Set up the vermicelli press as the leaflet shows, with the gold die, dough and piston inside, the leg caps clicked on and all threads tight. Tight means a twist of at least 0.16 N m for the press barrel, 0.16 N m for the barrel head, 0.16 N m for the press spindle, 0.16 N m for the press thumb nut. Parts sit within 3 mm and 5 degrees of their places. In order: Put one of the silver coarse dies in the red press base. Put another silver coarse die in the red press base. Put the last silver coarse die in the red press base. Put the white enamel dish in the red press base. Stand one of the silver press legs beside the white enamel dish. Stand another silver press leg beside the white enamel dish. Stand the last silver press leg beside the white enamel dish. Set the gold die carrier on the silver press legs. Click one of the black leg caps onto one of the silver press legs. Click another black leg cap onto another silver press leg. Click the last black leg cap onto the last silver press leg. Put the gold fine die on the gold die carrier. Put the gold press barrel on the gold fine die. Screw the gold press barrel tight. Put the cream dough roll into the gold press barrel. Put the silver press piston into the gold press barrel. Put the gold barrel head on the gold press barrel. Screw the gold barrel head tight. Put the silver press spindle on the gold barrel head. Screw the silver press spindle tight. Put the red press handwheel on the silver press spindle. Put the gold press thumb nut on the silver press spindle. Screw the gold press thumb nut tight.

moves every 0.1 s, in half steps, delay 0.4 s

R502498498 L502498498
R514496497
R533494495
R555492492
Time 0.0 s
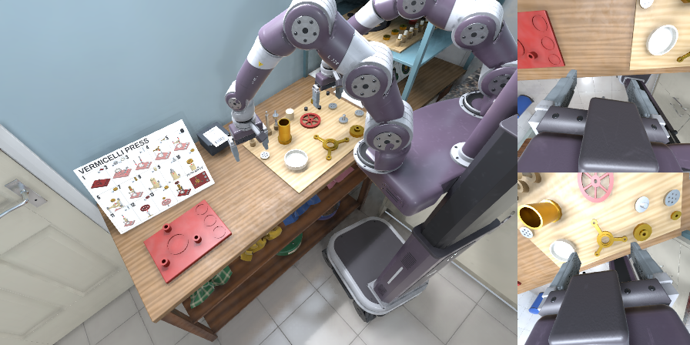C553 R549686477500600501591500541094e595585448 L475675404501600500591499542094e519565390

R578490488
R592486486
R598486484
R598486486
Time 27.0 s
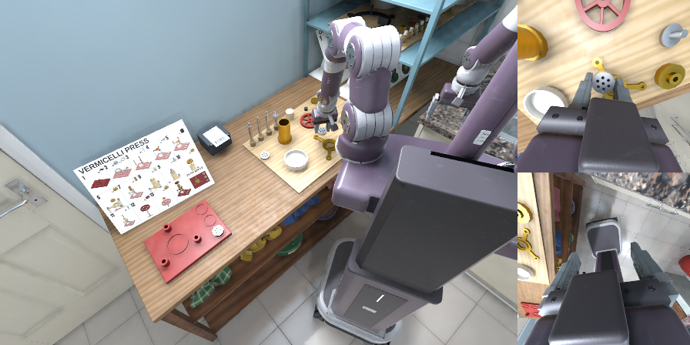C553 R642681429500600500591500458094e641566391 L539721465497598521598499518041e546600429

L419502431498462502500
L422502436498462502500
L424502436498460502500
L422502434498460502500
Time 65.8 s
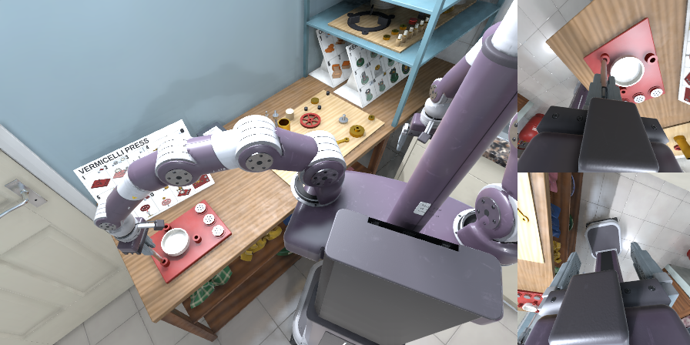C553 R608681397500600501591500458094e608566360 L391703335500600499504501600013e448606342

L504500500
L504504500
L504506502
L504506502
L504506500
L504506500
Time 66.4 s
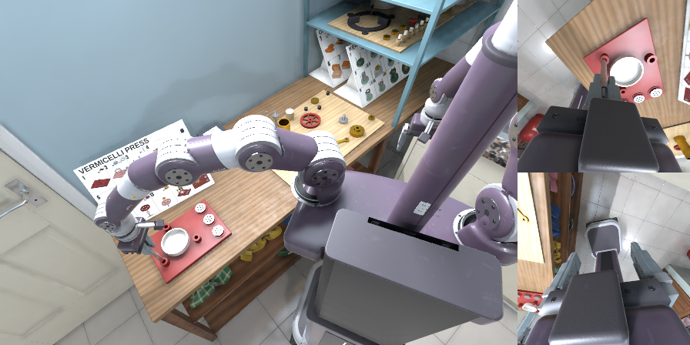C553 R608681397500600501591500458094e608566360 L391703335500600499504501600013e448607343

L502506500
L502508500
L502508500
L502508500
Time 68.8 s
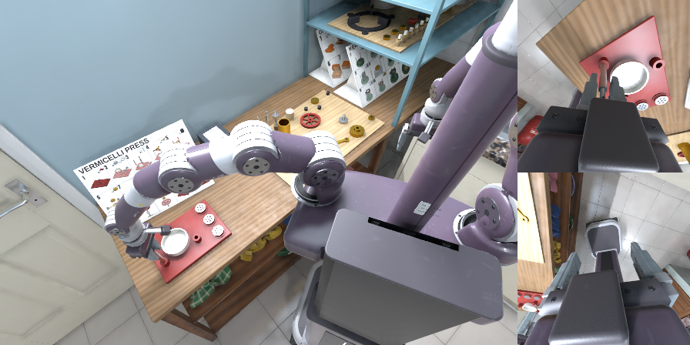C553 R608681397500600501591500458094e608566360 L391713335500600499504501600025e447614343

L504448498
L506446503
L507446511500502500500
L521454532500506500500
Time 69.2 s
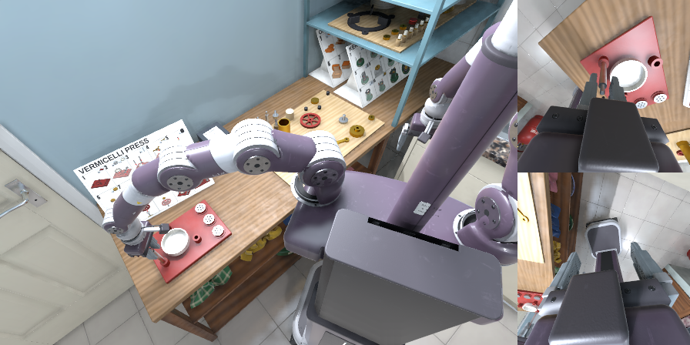C553 R608681397501600501591500458094e608566360 L391706335499600499504501600025e447609343

L538466558500512498500
L550478580500516498500
L557488590500518498500
L561496593500520500500
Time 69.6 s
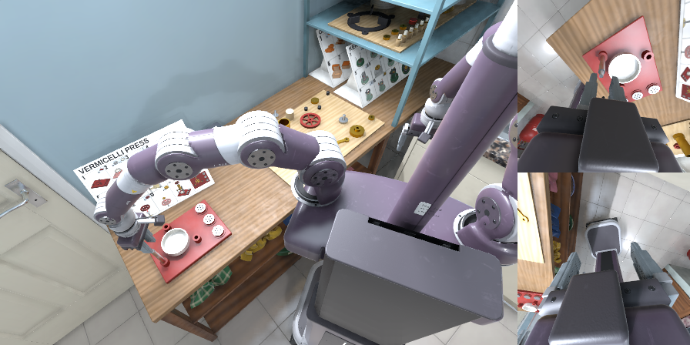C553 R608681397501600501591500458094e608566360 L393697338499600499506501600025e451599345

L561498593502520500500
L559498593502518498505
L559498593500518498500
L559498593500520498497
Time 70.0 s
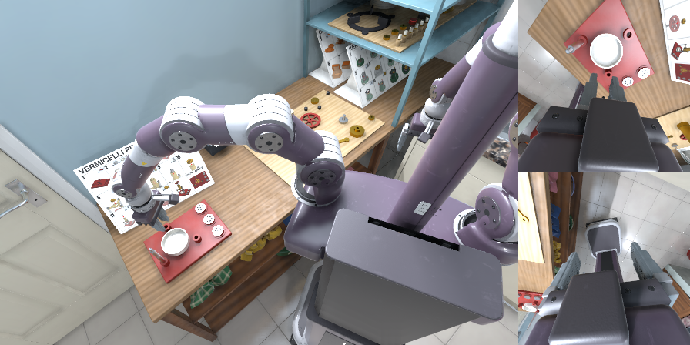C553 R608681398501600501591500458094e608566360 L405694357499600499519501598025e457590355

L559498593502520498500
Re500500502 L559498593502518498500e533494548
L559498593502518498500
L559498593502520500500
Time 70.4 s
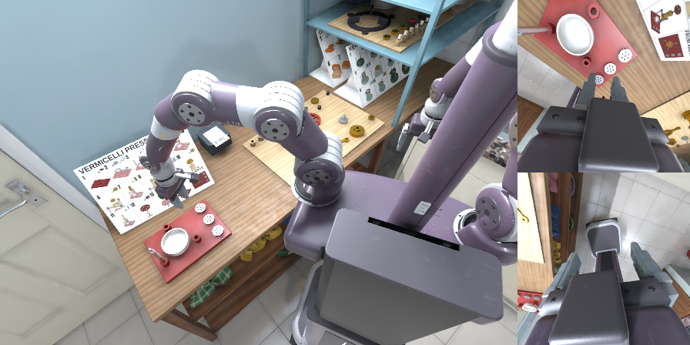C553 R608681398501600501591500458094e608566360 L417694377499600499533502594027e463584366

L559498593502522500500
L559500593502524500505
L559500593504528500500
L559498593504530500497
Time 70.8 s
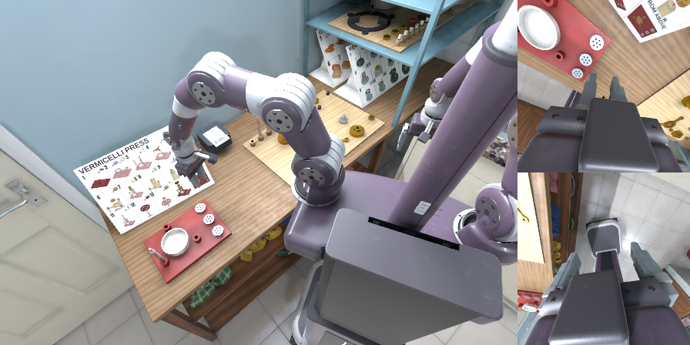C553 R608681398501600501591500458094e608566361 L430694397499600499547502588027e471583377

L559498593504530500500
L559498593506524503500
L559498593506514503500
L559498593506506501500
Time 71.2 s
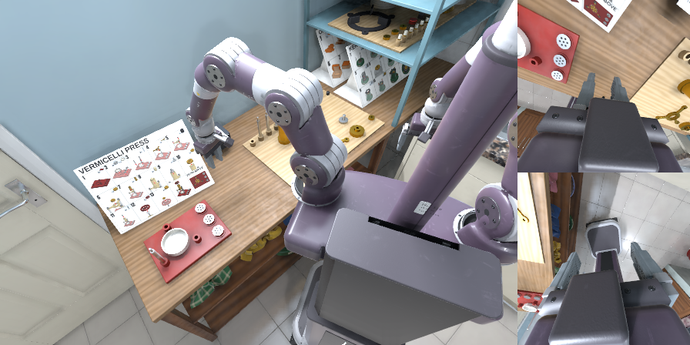C553 R608681398501600500591500458094e608566361 L444694419497600500566502575029e478582388

L559498593506504501500
L559498593504504500505
L559498593504504502500
L559498593506502503500
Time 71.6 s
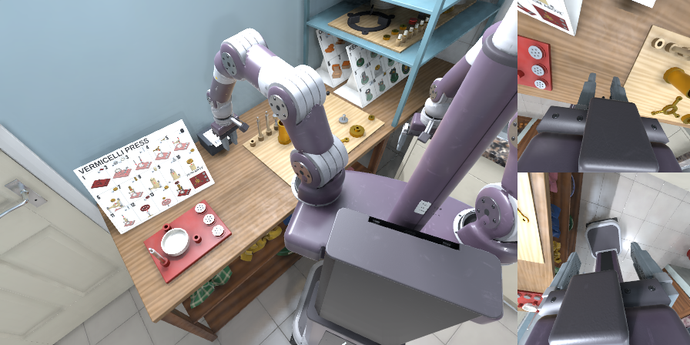C553 R608681398500600500591500458094e608566361 L455693437496600503572501569029e486584398

L559496593506500501497
L559496591506498501500
L557498590
L557502590504496502500
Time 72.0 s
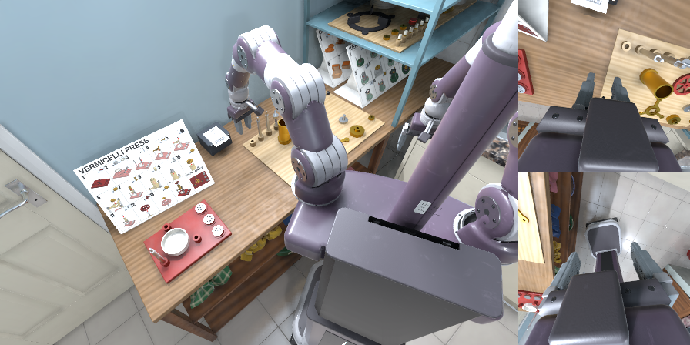C553 R608681398500600500591500458094e608566361 L467693457494600505574501567034e494588409

L553508586506496503500
L543514567506496501500
L528520541504498500500
L514518520
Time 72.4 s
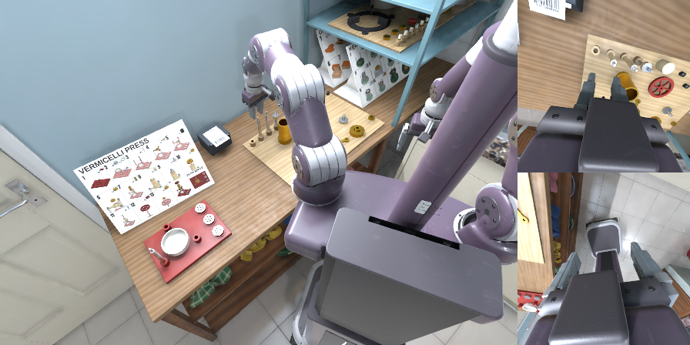C553 R608681398500600501591500458094e608566360 L481694479492599507572501569031e501596418

L505508507
hold
hold
hold
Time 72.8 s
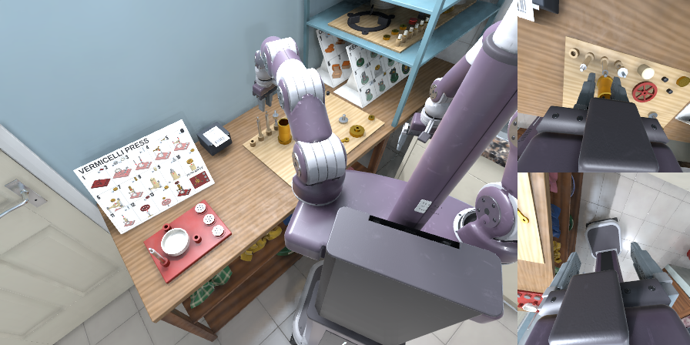C553 R608681398500600500591500458094e608565360 L486697487492599508571500570031e505605424

hold
hold
L500496496
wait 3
L500510496
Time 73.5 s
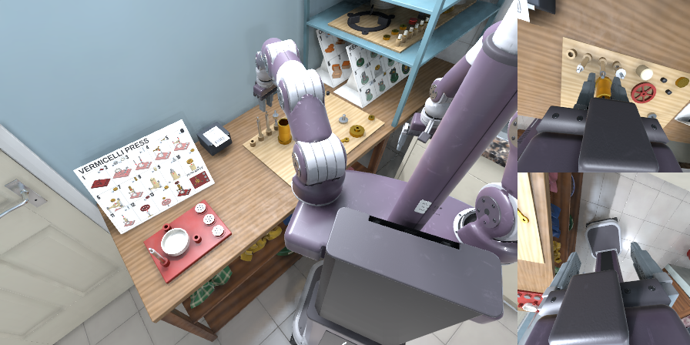C553 R608681398500600500591500458094e608566360 L486698488492599509571500570031e505605424

L500524498
L500536498
L500542498
L500542498
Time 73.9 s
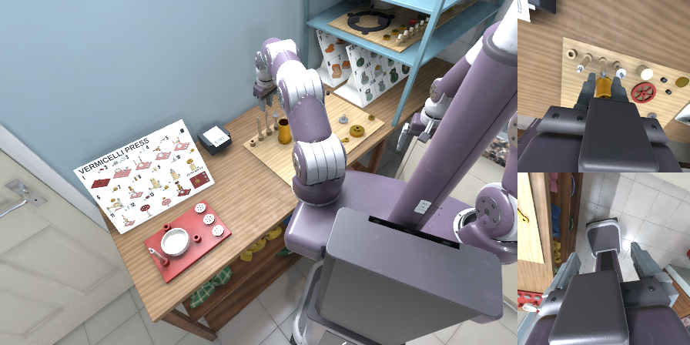C553 R608681398500600500591500458094e608566360 L486699488492599509571500570031e505606424

L502538498
L502530496
L502522496
L500510496
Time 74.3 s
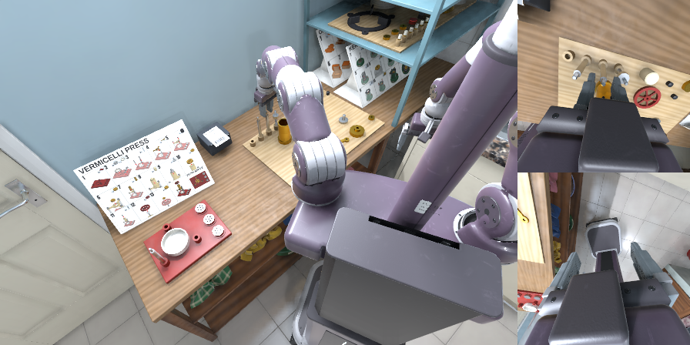C553 R608681398500600500591500458094e608566360 L486708488492599508571500570031e504613426

hold
L500496498500502500500
L502496498500502500475
hold
